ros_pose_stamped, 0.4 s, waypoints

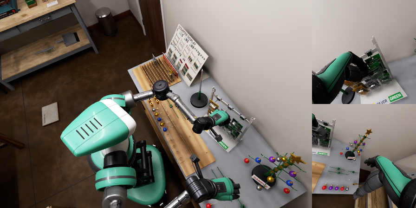R 506 -309 434, 0 0 -100, 100 0 0, 96, tips 15 -12 123, 21 106 124, 4 106 125, -13 107 122, -28 104 102. L 657 18 286, 38 5 -92, -79 -49 -36, 0, tips 15 -41 124, 24 -53 125, 7 -52 125, -10 -43 56, -22 -42 51. Base. Camera 354 -393 1301, -5 51 -86, 98 -12 -13
right_pose: {position: {x: 0.5059, y: -0.3088, z: 0.4337}, orientation: {x: 0.707, y: 0.707, z: 0.000, w: 0.001}}
right_gripper: {position: 0.0960}
right_thumb: {thumb_x: 0.0149, thumb_y: -0.0120, thumb_z: 0.1231}
right_index: {index_x: 0.0211, index_y: 0.1056, index_z: 0.1242}
right_middle: {middle_x: 0.0039, middle_y: 0.1063, middle_z: 0.1253}
right_ring: {ring_x: -0.0125, ring_y: 0.1067, ring_z: 0.1216}
right_little: {little_x: -0.0282, little_y: 0.1044, little_z: 0.1022}
left_pose: {position: {x: 0.6574, y: 0.0179, z: 0.2864}, orientation: {x: -0.850, y: 0.489, z: -0.155, w: 0.120}}
left_gripper: {position: 0.0000}
left_thumb: {thumb_x: 0.0152, thumb_y: -0.0411, thumb_z: 0.1245}
left_index: {index_x: 0.0239, index_y: -0.0533, index_z: 0.1251}
left_middle: {middle_x: 0.0067, middle_y: -0.0521, middle_z: 0.1250}
left_ring: {ring_x: -0.0105, ring_y: -0.0434, ring_z: 0.0556}
left_little: {little_x: -0.0220, little_y: -0.0419, little_z: 0.0506}
base: {forward: 0.0000, left: 0.0000, turn_left: 0.000}

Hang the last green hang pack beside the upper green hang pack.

right_pose: {position: {x: 0.5061, y: -0.3093, z: 0.4334}, orientation: {x: 0.707, y: 0.707, z: 0.001, w: 0.000}}
left_pose: {position: {x: 0.6858, y: 0.0131, z: 0.2868}, orientation: {x: -0.851, y: 0.485, z: -0.160, w: 0.123}}
left_gripper: {position: 0.0004}
left_thumb: {thumb_x: 0.0160, thumb_y: -0.0541, thumb_z: 0.1197}
left_index: {index_x: 0.0225, index_y: -0.0479, index_z: 0.1231}
left_middle: {middle_x: 0.0057, middle_y: -0.0446, middle_z: 0.1211}
left_ring: {ring_x: -0.0103, ring_y: -0.0429, ring_z: 0.0557}
left_little: {little_x: -0.0213, little_y: -0.0410, little_z: 0.0512}
